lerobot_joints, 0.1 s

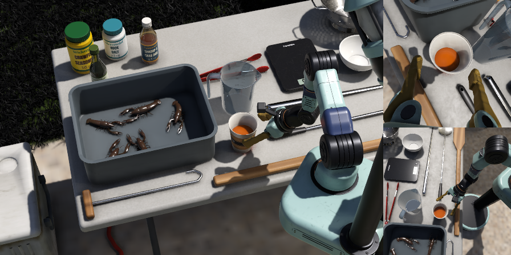R joints 51 64 119 -52 -45 -4, 355 -168 104, 68 4 -73, 6 -100 0, 100. Torso joints 781. Camera -122 927 1617, 34 -52 -78, -86 -51 -3
{"j1.pos": 51.2, "j2.pos": 63.7, "j3.pos": 119.5, "j4.pos": -51.9, "j5.pos": -45.0, "j6.pos": -3.6, "grip.pos": 100, "t1.pos": 780.8}

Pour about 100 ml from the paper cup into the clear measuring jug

{"j1.pos": 49.0, "j2.pos": 74.8, "j3.pos": 110.3, "j4.pos": -48.3, "j5.pos": -51.5, "j6.pos": -5.4, "grip.pos": 90, "t1.pos": 780.8}
